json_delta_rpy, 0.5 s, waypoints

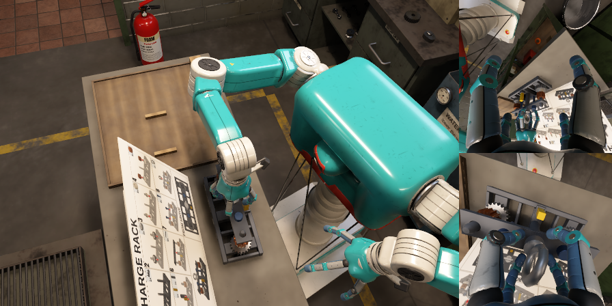R 446 -40 121, -1 0 -100, 70 72 -1, 49, tips 0 -31 123, 32 0 123, 0 32 123, -32 0 123. L 351 231 187, 18 -36 -92, 33 90 -28, 126, tips 0 73 123, 73 0 123, 0 -73 123, -73 0 123. Camera 699 290 1005, -31 -43 -85, -85 53 3

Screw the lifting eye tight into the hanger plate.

{"right": {"position": {"x": 0.5, "y": -0.5, "z": -0.1}, "rotation": {"roll": 0.0, "pitch": 0.0, "yaw": -0.1}, "grip": 0.31, "thumb": {"thumb_x": 0.0, "thumb_y": 1.7, "thumb_z": 0.0}, "index": {"index_x": -3.3, "index_y": 0.0, "index_z": 0.2}, "middle": {"middle_x": 0.0, "middle_y": -3.3, "middle_z": 0.2}, "ring": {"ring_x": 2.8, "ring_y": 0.0, "ring_z": -0.5}}, "left": {"position": {"x": 0.1, "y": -0.1, "z": -0.1}}}
